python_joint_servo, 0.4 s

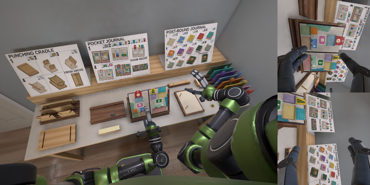R joints 53 1 117 47 -109 -64, 480 -392 1113, 83 54 -10, 12 1 99, 126, tips 0 -74 146, 12 73 147, -12 73 147. L joints -82 -6 96 -105 -85 -89, 362 -106 1007, 90 5 -43, 43 2 90, 86, tips 0 52 145, 12 -51 147, -12 -51 147. Torso joints 712. Base. Camera 99 -14 1704, 52 -9 -85, -18 -98 0
right.servo_j([0.919, 0.019, 2.041, 0.826, -1.902, -1.117])
right.gripper.move(0.126)
right.move_thumb(0.000, -0.074, 0.146)
right.move_index(0.012, 0.073, 0.147)
right.move_middle(-0.012, 0.073, 0.147)
left.servo_j([-1.426, -0.100, 1.670, -1.826, -1.482, -1.554])
left.gripper.move(0.086)
left.move_thumb(0.000, 0.052, 0.145)
left.move_index(0.012, -0.051, 0.147)
left.move_middle(-0.012, -0.051, 0.147)
torso.move(0.712)
base.move(0.000, 0.000, 0.000)

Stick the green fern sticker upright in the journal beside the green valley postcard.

right.servo_j([0.945, 0.040, 2.054, 0.821, -1.892, -1.148])
left.servo_j([-1.476, -0.120, 1.722, -1.825, -1.525, -1.599])
left.gripper.move(0.126)
left.move_thumb(0.000, 0.074, 0.146)
left.move_index(0.012, -0.072, 0.148)
left.move_middle(-0.012, -0.071, 0.147)
